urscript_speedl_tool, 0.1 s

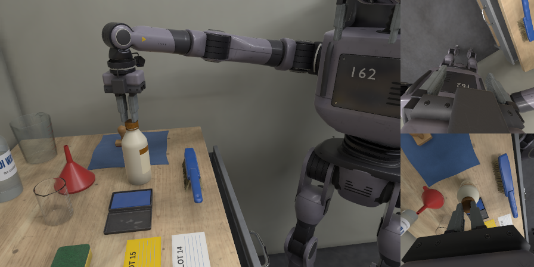R -201 291 718, 0 100 -1, 99 0 -12, 18. L 347 88 638, 0 100 0, -79 0 62, 94. Camera 1395, -1 44 90, 100 3 0

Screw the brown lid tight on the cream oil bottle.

speedl(in_tool([0.004, -0.005, 0.031, 0.01, 0.05, -0.13]), a=5) # right
rq_move(205) # right
speedl(in_tool([0.000, 0.000, 0.000, 0.00, 0.00, 0.00]), a=5) # left
rq_move(0) # left
